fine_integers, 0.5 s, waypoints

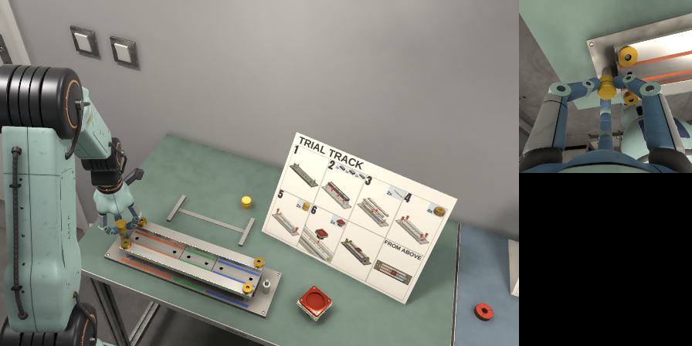R 362 152 78, 0 0 -100, -68 -73 0, 21, tips 0 -17 145, 18 10 146, -16 9 146. Base. Camera -194 -376 1011, 67 20 -71, 34 -94 6
36222,15191,7797,-29220,11497,47,2093,0,-1690,14514,1774,992,14558,-1558,936,14554,0,0,0

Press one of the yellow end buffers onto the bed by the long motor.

36222,15191,7236,-29216,11497,47,708,0,315,13409,-1110,-436,12660,1141,-501,12752,-65,-9,-6
